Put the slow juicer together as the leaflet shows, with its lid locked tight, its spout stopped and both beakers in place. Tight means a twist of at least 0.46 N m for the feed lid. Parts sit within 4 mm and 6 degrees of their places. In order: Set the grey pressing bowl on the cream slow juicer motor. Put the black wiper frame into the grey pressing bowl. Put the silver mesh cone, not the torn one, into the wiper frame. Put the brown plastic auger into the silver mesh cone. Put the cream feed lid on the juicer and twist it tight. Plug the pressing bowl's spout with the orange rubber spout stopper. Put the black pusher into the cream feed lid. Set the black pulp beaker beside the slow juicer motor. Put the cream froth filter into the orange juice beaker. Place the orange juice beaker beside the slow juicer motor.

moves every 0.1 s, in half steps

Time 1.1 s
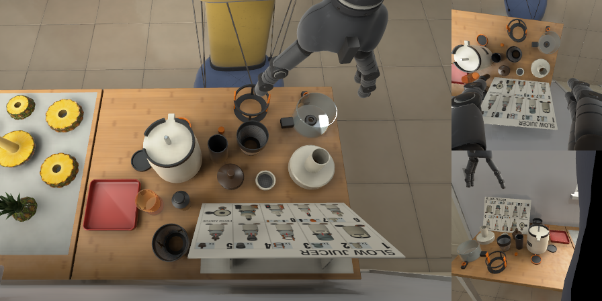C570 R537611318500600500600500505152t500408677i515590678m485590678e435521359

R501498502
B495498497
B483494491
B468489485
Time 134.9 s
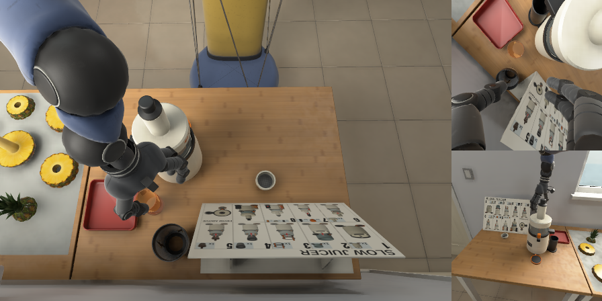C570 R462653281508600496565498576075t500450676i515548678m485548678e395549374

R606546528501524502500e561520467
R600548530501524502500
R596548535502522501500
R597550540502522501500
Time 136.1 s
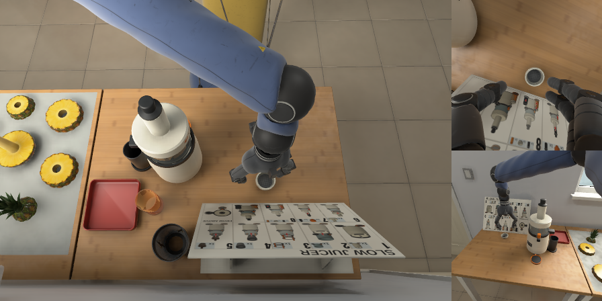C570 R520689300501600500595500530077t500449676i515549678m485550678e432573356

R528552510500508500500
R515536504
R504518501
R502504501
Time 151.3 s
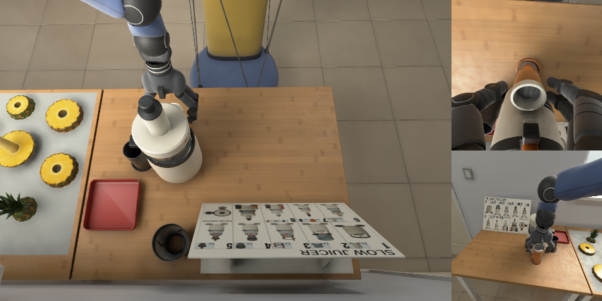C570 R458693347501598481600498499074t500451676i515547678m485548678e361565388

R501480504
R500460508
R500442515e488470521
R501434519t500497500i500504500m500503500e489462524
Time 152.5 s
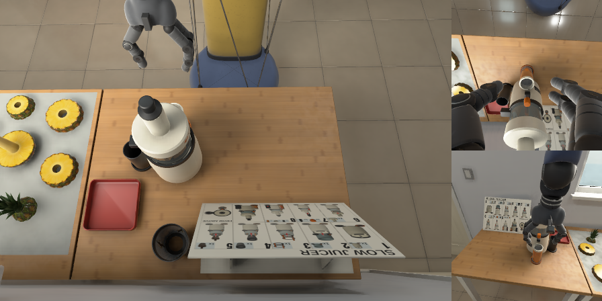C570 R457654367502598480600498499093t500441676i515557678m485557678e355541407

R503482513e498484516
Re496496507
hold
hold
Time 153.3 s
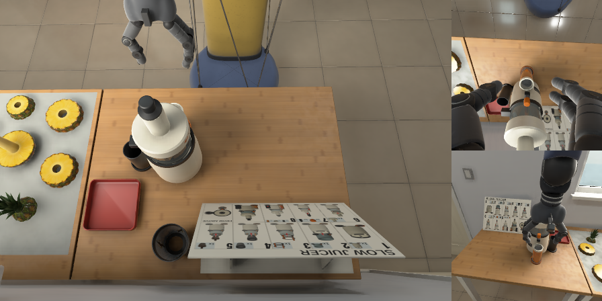C570 R457653368501598481600498499095t500440676i515558678m485558678e356538408

hold
hold
hold
hold
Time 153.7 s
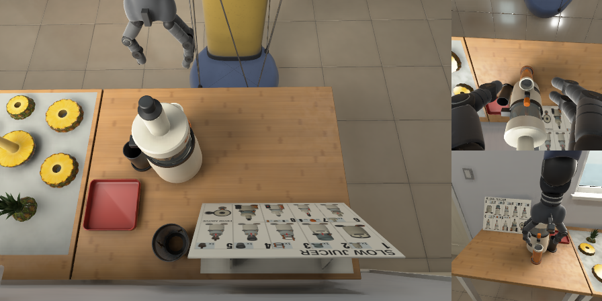C570 R457653368501598481600498499095t500440676i515558678m485558678e356538408

done
